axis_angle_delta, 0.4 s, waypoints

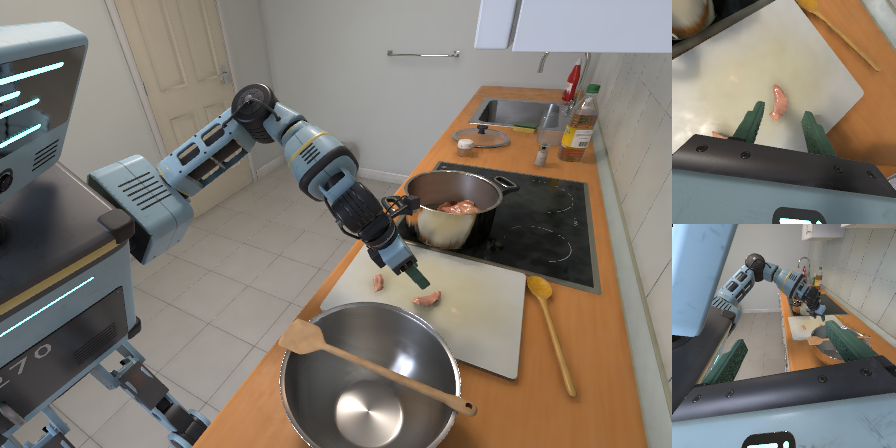R 356 -85 364, 7 99 -15, 98 -3 22, 110. L 624 448 97, 49 31 -81, 63 -78 8, 53. Camera 753 -82 579, -43 71 -55, 88 48 -5

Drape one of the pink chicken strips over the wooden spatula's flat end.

right position: 0.0 0.0 0.0; rotation: 0.47 0.10 0.87 0.1
left position: 1.9 1.2 -5.7; rotation: 0.06 0.57 0.82 10.4
